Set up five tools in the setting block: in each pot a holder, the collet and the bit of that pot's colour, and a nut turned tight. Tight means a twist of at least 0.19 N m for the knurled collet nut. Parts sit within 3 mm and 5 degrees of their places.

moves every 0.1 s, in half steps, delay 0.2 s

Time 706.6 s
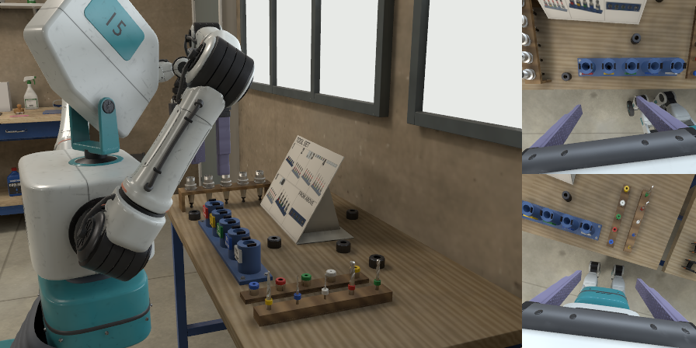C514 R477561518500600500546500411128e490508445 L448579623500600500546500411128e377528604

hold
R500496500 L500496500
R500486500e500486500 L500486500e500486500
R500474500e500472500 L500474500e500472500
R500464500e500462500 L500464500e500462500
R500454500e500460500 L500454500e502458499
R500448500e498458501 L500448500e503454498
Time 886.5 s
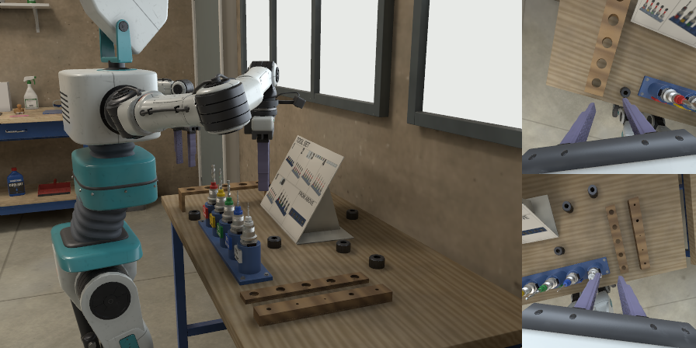C514 R507580547500600501495501400040e489524476 L436601692499600500571501430064e364532714

R551482427 L524576456499476499500
R541486440 L519576461499476499500e548522501
R524494465 L516572471500480497500e538520500
L512562481500484497500e530522497
R500500500 L505546488499490499500e515518498
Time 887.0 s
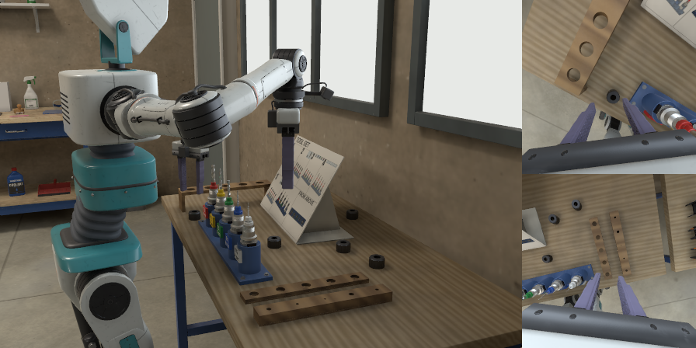C514 R520574528500600501495501400040e480528468 L442623680499600500585501448064e378538716

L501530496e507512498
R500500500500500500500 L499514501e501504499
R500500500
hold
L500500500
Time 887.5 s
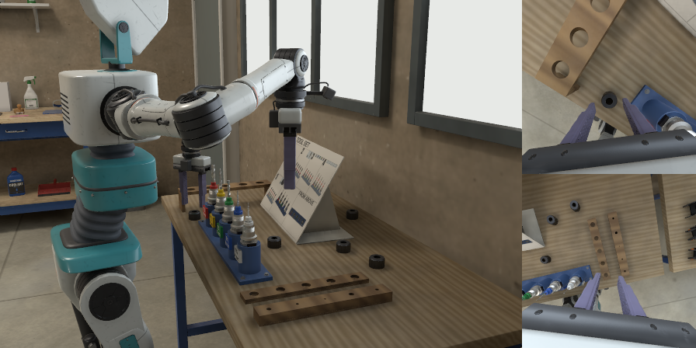C514 R520574528500600500495500400040e480529468 L443632678500600500588500453064e382542715

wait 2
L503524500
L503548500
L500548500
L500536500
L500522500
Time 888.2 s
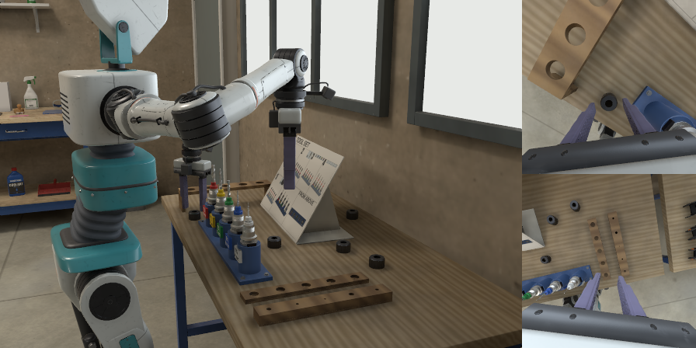C514 R520574528500600500495500400040e480529468 L443637678500600500588500453064e383544715

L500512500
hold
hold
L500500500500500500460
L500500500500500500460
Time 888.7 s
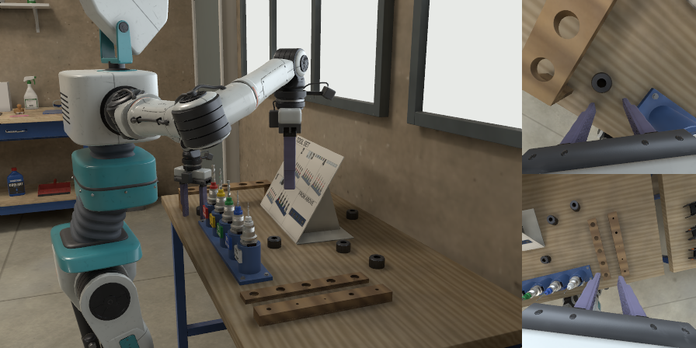C514 R520574528500600500495500400040e480529468 L443643678500600500588500453064e385546714

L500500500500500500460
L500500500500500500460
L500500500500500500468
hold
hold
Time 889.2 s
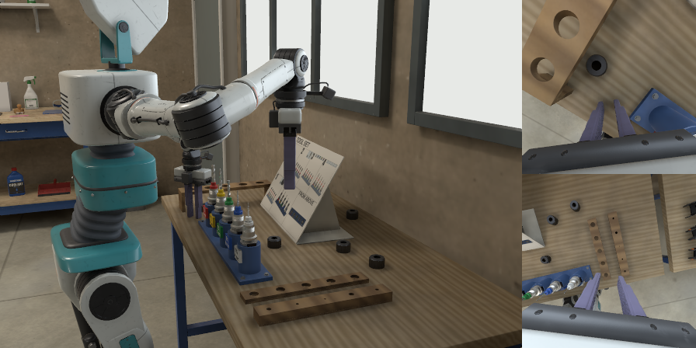C514 R520574528500600500495500400040e480529468 L443643678500600500588500453024e385546714

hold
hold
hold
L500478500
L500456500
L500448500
